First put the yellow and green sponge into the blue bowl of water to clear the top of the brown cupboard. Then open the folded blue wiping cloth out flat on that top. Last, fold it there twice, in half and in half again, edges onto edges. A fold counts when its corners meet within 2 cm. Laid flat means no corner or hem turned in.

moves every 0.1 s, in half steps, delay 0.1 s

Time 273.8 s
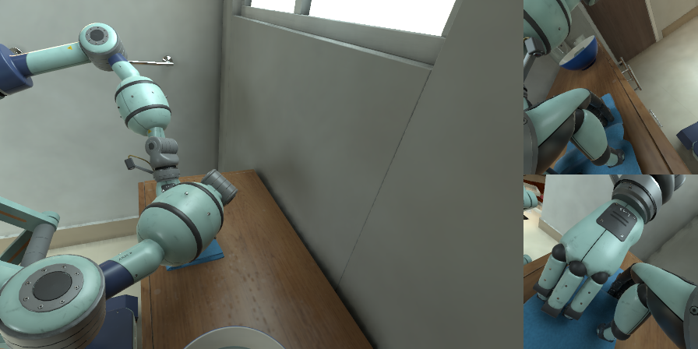C533 R475634383500600500456500590044t515516624i521576625m504575625r487576622e451580290 L458632373501600500456501590045t515483624i521423625m504424625r487423622e398536440

Rt500510500i500488500m500489500r500489500 Lt500491500i500512500m500512500r500511500
Rt500510500i500488500m500489500r500489500 Lt500490500i500511500m500511500r500511500
Rt500511500i500494500m500494500r500495500 Lt500490500i500511500m500505500r500506500
Rt500511500i500494500m500496501r500495500 Lt500489500i500506500m500505500r500506499
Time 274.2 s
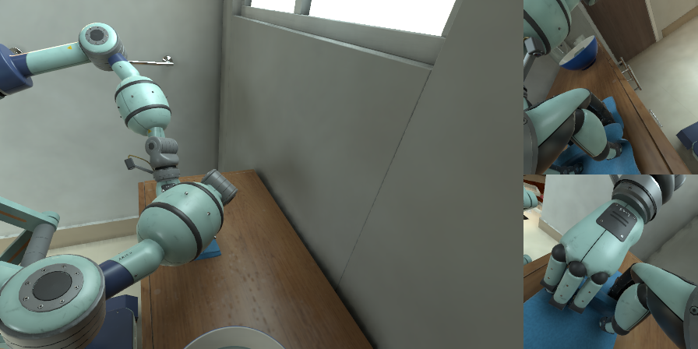C533 R475634383500600500456500590021t515526625i521562626m504562625r487562622e451580290 L458632373501600500456500590022t514474625i521436626m504438625r487437622e398536440

Rt500507498i500494498m500498499r500495500 Lt501495500i500505500m500504500
Rt502522492i499484495m500492497r500492500 Lt501497499i500504499m500501500r500504500
Rt504534484i498477491m500487495r500492500 Lt502483495i500513496m500505498r500506500
Rt503530488i499481493m500489497 Lt503471489i499519493m500508496r500507500
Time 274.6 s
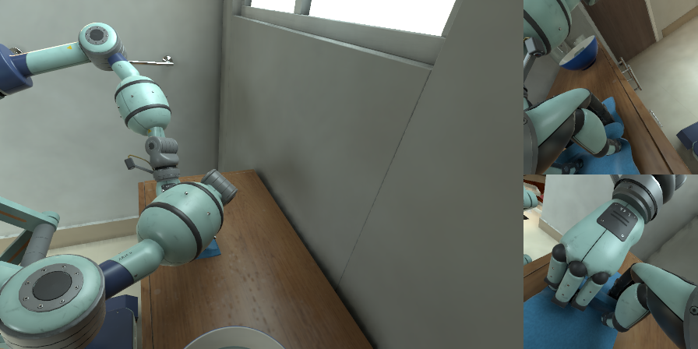C533 R475634383500600500456500590009t515533624i521557625m504558624r487556622e451580290 L458632373501600500456500590017t514471625i521439626m504440626r487441622e398536440

Rt504527489m501492497 Lt504469489i499519493m500509497
Rt504524490i502484494m501493497 L496504499t504474490i499516494m501506498
Rt502520493i498487495m500494498r500497499 Lt504477491m501505498
Rt501515496i498490497m500495499 Lt503480493i499513496
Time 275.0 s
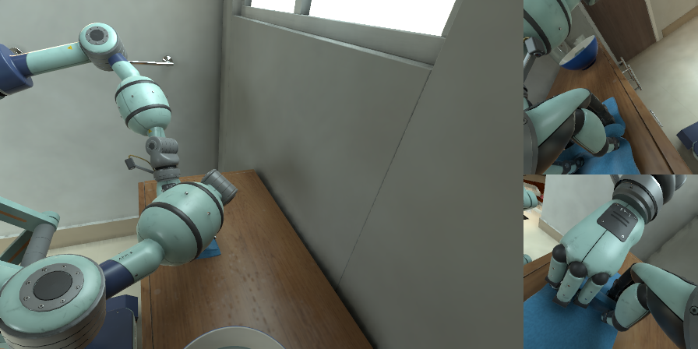C533 R475634383500600500456500590007t516534624i522556626m504556625r487553622e451580290 L458632374501600500456500590010t514467624i522442626m504442625r487445622e398536440

Rt501511497i499491497m500496499r500497499 Lt503483495i499511497m500504499
Rt501509498i499492498r501497499 Lt503485496i499510497m500503499r501503499
Rt500508498i499493498m500497499r501497500 Lt502487496i499509497r501504499
Rt500507498i499494498 Lt502489497i499507497m500502499
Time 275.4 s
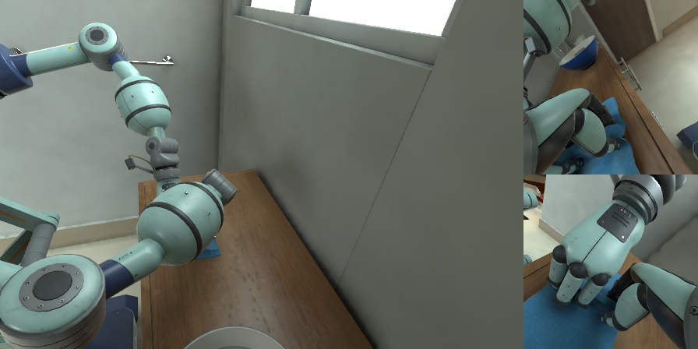C533 R475634383500600500456500590009t515532625i521556626m504556625r487551622e451580290 L458632373501600500456501590011t514469625i521443626m504443625r487446622e398536440

Rt500506499 Lt502491498i499506498m500502500
Rt500506499i500495499m500498500 Lt502492498r500503499
Rt500505499r500498499 Li500505499m500501500
Lt502492499
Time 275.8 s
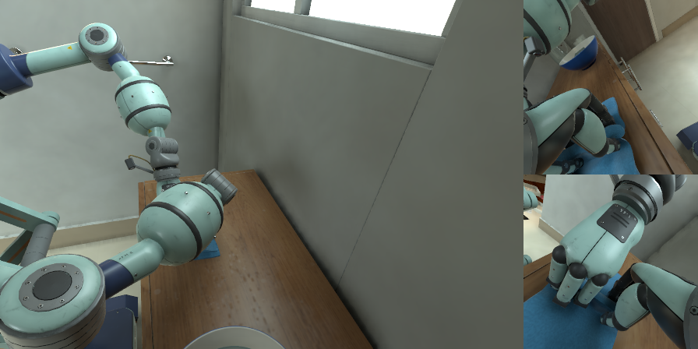C533 R475634383500600500456500590010t515531625i521556626m504556626r487550623e451580290 L458632373501600500456500590012t513470625i521442626m504443625r487447622e398536440

Rr500497499 Lt502493499
Li500504499
hold
Lt502494499
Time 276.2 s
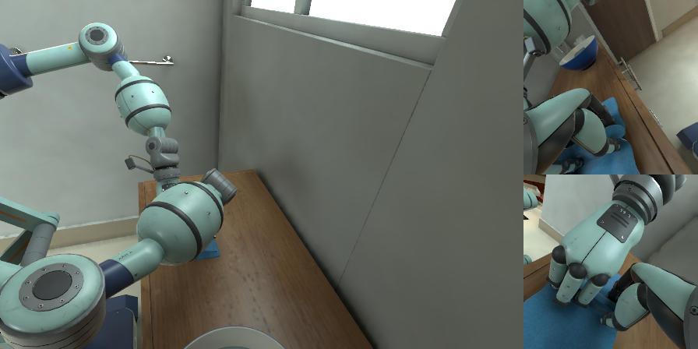C533 R475634383500600500456500590010t515530625i521556627m504555626r487549622e451580290 L458632373501600500456500590012t514470625i521442626m504443625r487447622e398536440

hold
hold
Lr500503499
hold
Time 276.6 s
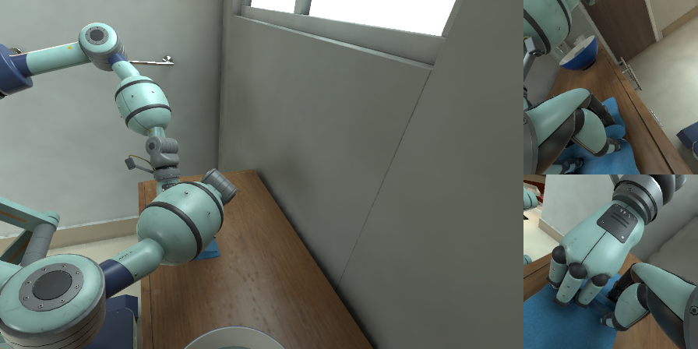C533 R475634383500600500456499590010t515530625i521556626m504555626r487549622e451580290 L458632373501600500456500590012t514470625i522442626m504443625r487447622e398536440

hold
hold
hold
hold
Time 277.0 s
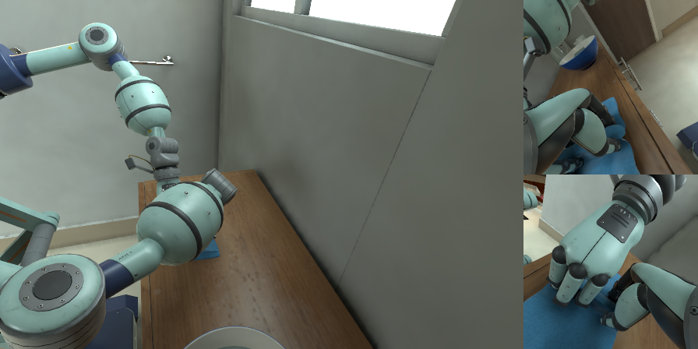C533 R475634383500600500456499590010t515530625i521556626m504555626r487549622e451580290 L458632373501600500456500590012t514470625i522443626m504443625r487447622e398536440

hold
hold
hold
hold
